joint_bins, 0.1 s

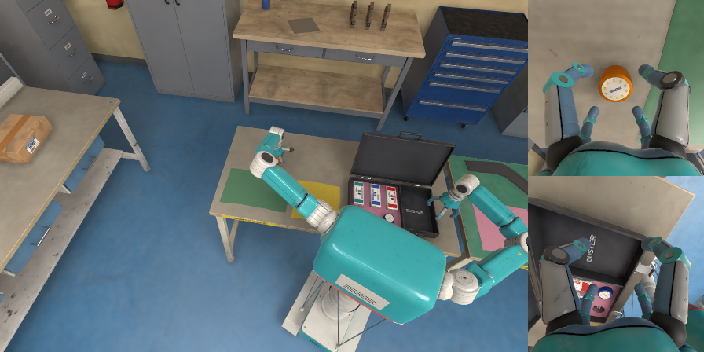R joints 86 54 -62 105 97 -99 -106, 450 -180 151, 0 0 -100, -100 8 0, 90, tips 0 -52 123, 52 0 123, 0 52 123, -52 0 123. L joints 43 105 -62 82 -71 70 -125, 350 671 49, 0 1 -100, -38 -92 -1, 82, tips 0 48 123, 48 0 123, 0 -48 123, -47 0 123. Torso joints 357. Base. Camera -564 162 1360, 49 31 -82, 54 -84 1

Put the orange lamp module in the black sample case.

128 128 128 128 128 128 128 182 128 128 128 128 128 128 128 128 128 128 128 128 126 127 127 128 129 124 127 167 128 128 128 128 128 128 128 128 128 128 128 128 128 128 128 128
